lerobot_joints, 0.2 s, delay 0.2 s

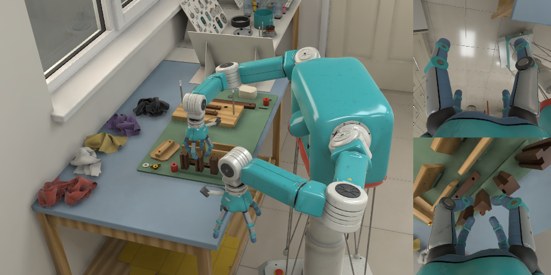R joints 72 33 -59 89 76 -98 -2, 484 -108 107, 0 0 -100, 37 93 0, 45, tips 0 -29 123, 30 0 123, 0 29 123, -29 0 123. L joints 66 92 -53 117 -77 92 -18, 384 397 219, 0 0 -100, 51 -86 0, 126, tips 0 73 123, 73 0 123, 0 -73 123, -73 0 123. Torso joints 408. Base. Camera 460 1419 1224, -1 -82 -57, -100 5 -6
{"right_j1.pos": 71.8, "right_j2.pos": 32.6, "right_j3.pos": -58.6, "right_j4.pos": 88.9, "right_j5.pos": 75.7, "right_j6.pos": -98.2, "right_j7.pos": -2.4, "right_grip.pos": 36, "right_thumb_x.pos": 0.0, "right_thumb_y.pos": -29.5, "right_thumb_z.pos": 123.0, "right_index_x.pos": 29.5, "right_index_y.pos": 0.0, "right_index_z.pos": 122.7, "right_middle_x.pos": 0.0, "right_middle_y.pos": 29.0, "right_middle_z.pos": 123.0, "right_ring_x.pos": -29.4, "right_ring_y.pos": 0.0, "right_ring_z.pos": 123.0, "left_j1.pos": 66.2, "left_j2.pos": 92.2, "left_j3.pos": -53.0, "left_j4.pos": 116.7, "left_j5.pos": -77.2, "left_j6.pos": 92.2, "left_j7.pos": -17.7, "left_grip.pos": 100, "left_thumb_x.pos": 0.0, "left_thumb_y.pos": 72.7, "left_thumb_z.pos": 123.1, "left_index_x.pos": 72.8, "left_index_y.pos": 0.0, "left_index_z.pos": 123.1, "left_middle_x.pos": 0.0, "left_middle_y.pos": -72.8, "left_middle_z.pos": 123.1, "left_ring_x.pos": -72.8, "left_ring_y.pos": 0.0, "left_ring_z.pos": 123.1, "t1.pos": 408.1, "forward.pos": 0.0, "left.pos": 0.0, "turn_left.pos": 0.0}

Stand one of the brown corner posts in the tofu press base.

{"right_j1.pos": 71.8, "right_j2.pos": 32.2, "right_j3.pos": -58.8, "right_j4.pos": 88.6, "right_j5.pos": 75.5, "right_j6.pos": -98.0, "right_j7.pos": -2.4, "right_grip.pos": 27, "right_thumb_x.pos": 0.0, "right_thumb_y.pos": -24.5, "right_thumb_z.pos": 123.0, "right_index_x.pos": 25.5, "right_index_y.pos": 0.0, "right_index_z.pos": 122.7, "right_middle_x.pos": 0.0, "right_middle_y.pos": 24.0, "right_middle_z.pos": 123.0, "right_ring_x.pos": -24.4, "right_ring_y.pos": 0.0, "right_ring_z.pos": 123.0, "left_j1.pos": 66.2, "left_j2.pos": 92.2, "left_j3.pos": -53.0, "left_j4.pos": 116.7, "left_j5.pos": -77.2, "left_j6.pos": 92.2, "left_j7.pos": -17.6, "left_grip.pos": 100, "left_thumb_x.pos": 0.0, "left_thumb_y.pos": 72.7, "left_thumb_z.pos": 123.1, "left_index_x.pos": 72.8, "left_index_y.pos": 0.0, "left_index_z.pos": 123.1, "left_middle_x.pos": 0.0, "left_middle_y.pos": -72.8, "left_middle_z.pos": 123.1, "left_ring_x.pos": -72.8, "left_ring_y.pos": 0.0, "left_ring_z.pos": 123.1, "t1.pos": 408.1, "forward.pos": 0.0, "left.pos": 0.0, "turn_left.pos": 0.0}
